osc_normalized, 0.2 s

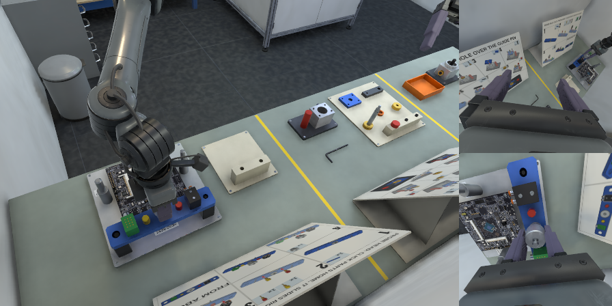R 310 -483 972, 0 0 -100, 98 -19 0, 37. L 495 108 1239, 32 -68 -66, -84 -53 14, 94. Base. Camera 618 -595 1563, -45 43 -79, 62 78 7

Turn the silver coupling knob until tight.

[0.000, 0.000, 0.000, -0.003, 0.001, -0.398, 0.34, 0.000, 0.000, 0.000, 0.000, 0.000, 0.000, -1.00, 0.000, 0.000, 0.000]
